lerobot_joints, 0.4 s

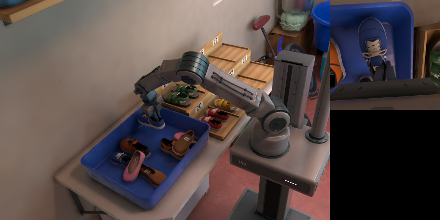R joints 49 46 -40 95 20 51 -1, 140 -531 99, -21 0 -98, -98 5 21, 7. Torso joints 609. Base. Camera 1026 307 1076, -59 -52 -61, -58 80 -12
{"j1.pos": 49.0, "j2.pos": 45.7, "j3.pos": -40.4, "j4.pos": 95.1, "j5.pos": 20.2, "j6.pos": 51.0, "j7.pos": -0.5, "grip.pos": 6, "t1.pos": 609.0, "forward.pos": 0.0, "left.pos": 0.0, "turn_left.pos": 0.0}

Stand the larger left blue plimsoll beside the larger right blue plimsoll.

{"j1.pos": 48.1, "j2.pos": 42.9, "j3.pos": -41.9, "j4.pos": 93.8, "j5.pos": 18.3, "j6.pos": 54.8, "j7.pos": 0.2, "grip.pos": 0, "t1.pos": 609.0, "forward.pos": 0.1, "left.pos": 0.0, "turn_left.pos": 0.0}
